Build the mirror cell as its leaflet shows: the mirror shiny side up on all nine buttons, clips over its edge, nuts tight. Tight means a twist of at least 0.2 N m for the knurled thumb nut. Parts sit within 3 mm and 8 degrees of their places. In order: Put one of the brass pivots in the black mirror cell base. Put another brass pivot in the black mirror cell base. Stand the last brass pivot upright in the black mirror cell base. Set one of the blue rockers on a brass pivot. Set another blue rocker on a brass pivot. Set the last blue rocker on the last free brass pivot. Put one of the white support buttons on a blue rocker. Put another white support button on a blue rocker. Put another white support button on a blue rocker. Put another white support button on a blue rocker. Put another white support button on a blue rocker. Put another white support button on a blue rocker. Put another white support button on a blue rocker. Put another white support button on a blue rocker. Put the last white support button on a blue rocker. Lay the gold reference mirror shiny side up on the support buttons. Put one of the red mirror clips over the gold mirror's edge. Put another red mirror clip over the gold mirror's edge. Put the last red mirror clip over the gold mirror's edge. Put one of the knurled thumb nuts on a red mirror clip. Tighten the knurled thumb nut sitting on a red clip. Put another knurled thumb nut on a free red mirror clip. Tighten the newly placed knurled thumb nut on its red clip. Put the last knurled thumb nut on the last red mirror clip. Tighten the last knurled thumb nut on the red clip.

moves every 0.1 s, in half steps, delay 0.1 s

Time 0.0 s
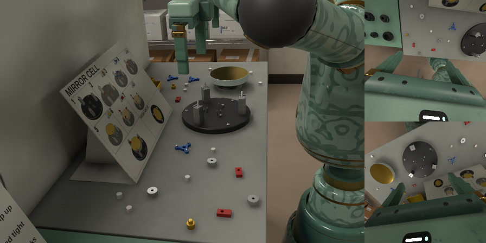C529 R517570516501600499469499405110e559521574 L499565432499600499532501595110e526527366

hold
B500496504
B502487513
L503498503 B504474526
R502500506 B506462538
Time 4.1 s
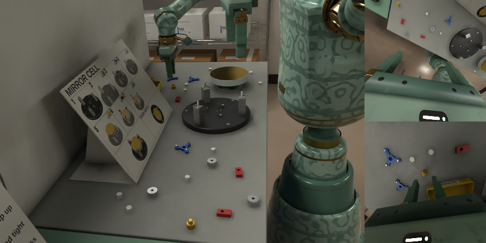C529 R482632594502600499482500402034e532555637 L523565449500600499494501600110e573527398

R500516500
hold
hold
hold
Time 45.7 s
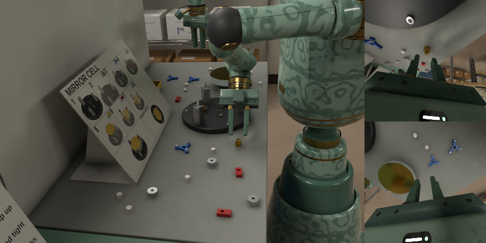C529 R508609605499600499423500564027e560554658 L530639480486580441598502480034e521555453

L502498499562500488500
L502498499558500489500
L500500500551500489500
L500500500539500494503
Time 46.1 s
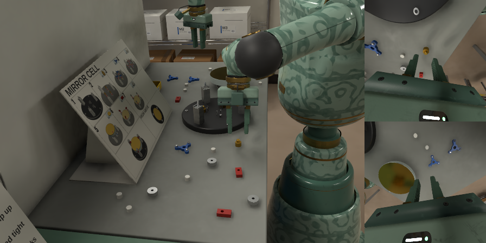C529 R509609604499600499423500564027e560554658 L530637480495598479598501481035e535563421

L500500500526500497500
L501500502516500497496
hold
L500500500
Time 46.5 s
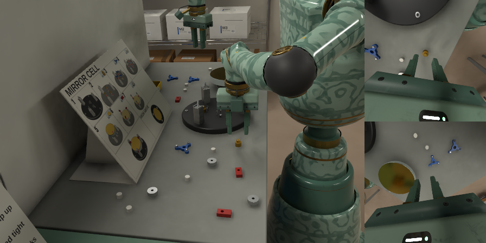C529 R509609604499600499423500564027e560554658 L530637480499600500598501481034e545566410

hold
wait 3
L502490499
L502480499500498500500
L500470500500488500500
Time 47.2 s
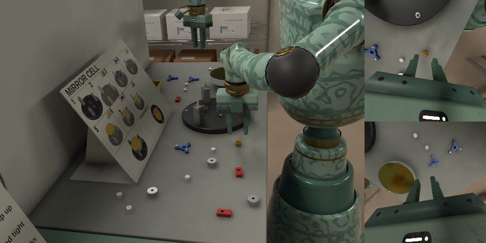C529 R508609604499600499423500564027e560554658 L530636480499600501598501481034e545566409

L500466500500476500500
L500478500500460500500
L500496500500452500500
L501508502500454500500
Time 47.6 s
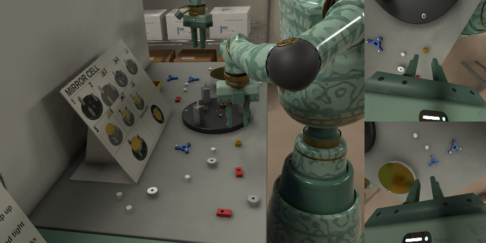C529 R509609604499600499423500564027e560554658 L530631480499600501600501498034e545562409

L501512502500460500500
L503520500499468498500
L500524500500476500500
L500524500500488500500
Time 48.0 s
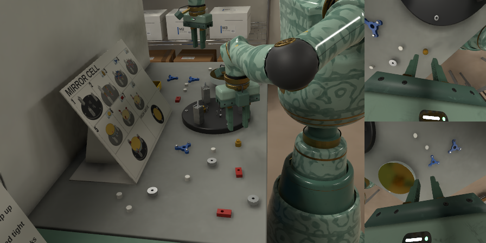C529 R509609604499600499423500564027e560554658 L530633480499600500596501527034e545563410

L502522499
L503512500
hold
L500500500
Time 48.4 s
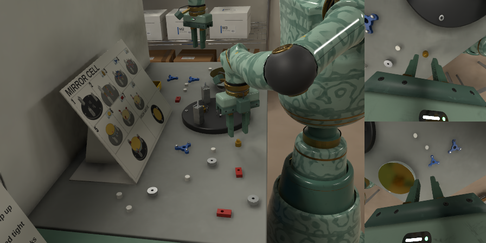C529 R508609604499600499423500564027e560554658 L529638480499600500595501532034e545565410

hold
L500502500
L500510500
L501518502
L501528502
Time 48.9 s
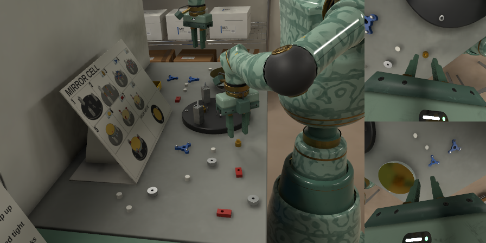C529 R509609604499600499423500564027e560554658 L529639480499600500595501532034e544566410

L503534500
L502530499
L502522499
L500512500
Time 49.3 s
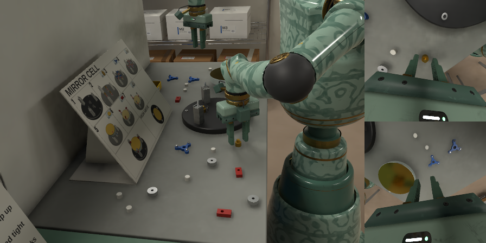C529 R509609604499600499423500564027e560554658 L530645480499600500595501532034e545570411

hold
hold
L500500500500498500466
hold
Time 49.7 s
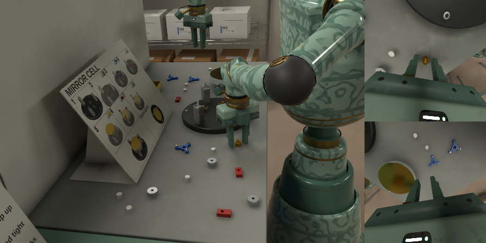C529 R509609604499600499423500564027e560554658 L529647480499600500595501532034e545571411

hold
hold
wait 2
L501486502
L501472507
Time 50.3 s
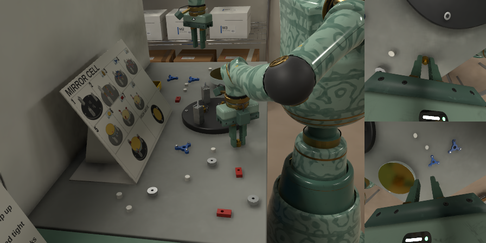C529 R509609604499600499423500564027e560554658 L529647480499600500594501533017e545571411

L495458532
L487452560500502500500
L478454590
L472460611
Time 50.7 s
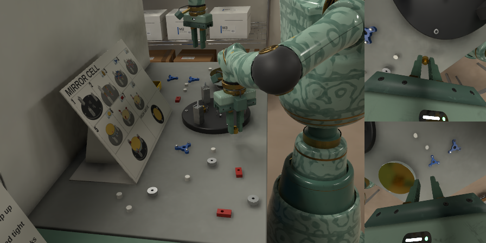C529 R509609604499600499423499564027e560554658 L528638488499600500595501532017e539567416

L470466615
L474472607
L481490581501502502500
L488508554
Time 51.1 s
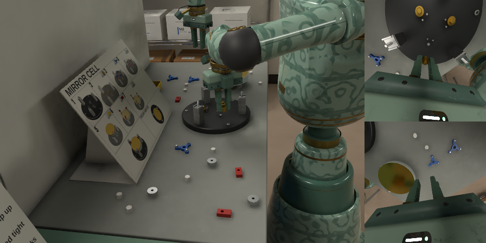C529 R508609605499600499423499564027e560554658 L522632511499600499595501532017e526562437

L493520526
L499524508
L500516500
hold
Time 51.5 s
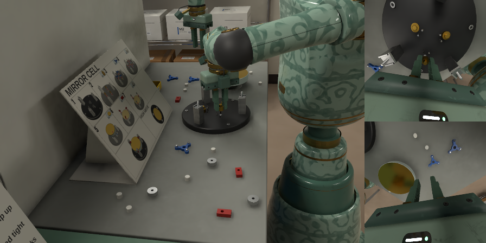C529 R508609604499600499423500564027e560554658 L521636516499600500595501531017e524565445

hold
hold
L502502499
L502506499
L500508500
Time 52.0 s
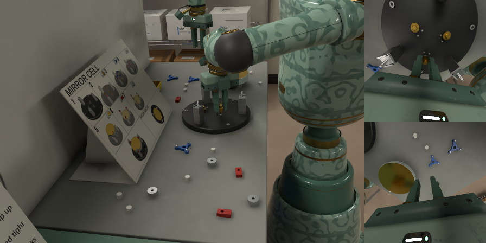C529 R509609604499600499423500564027e560554658 L521636516499600500595501531017e524566445

L500508500
L500510500
L499510498
L499510498
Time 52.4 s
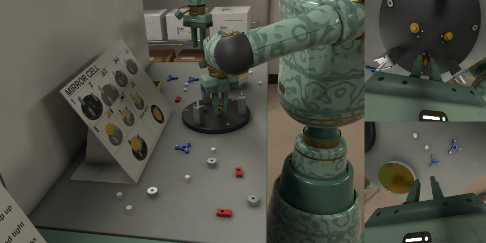C529 R509609604499600499423500564027e560554658 L520638516499600500595501531017e524567445

L502510499
L503510500
L500510500
L500510500
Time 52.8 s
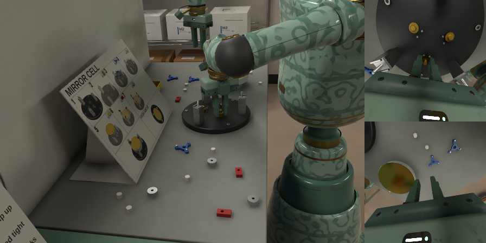C529 R509609605499600499423500564027e560554658 L521641516499600500595501531017e524569445

L500508500
L499506498
hold
hold
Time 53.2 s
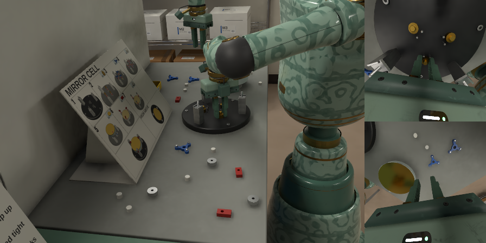C529 R509609604499600499423499564027e560554658 L520642516499600500595501531017e524570445

L500500500
hold
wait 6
L500500500500500500514
L500500500500500500510
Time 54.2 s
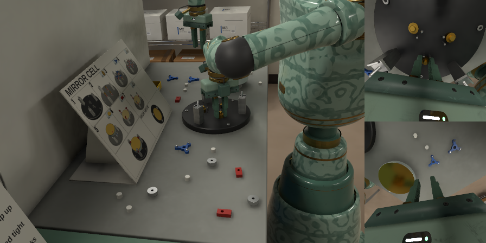C529 R509609604499600499423500564027e560554658 L520642516499600500595501531017e524570445

hold
L502492499
L500480500
L493456495500502500500
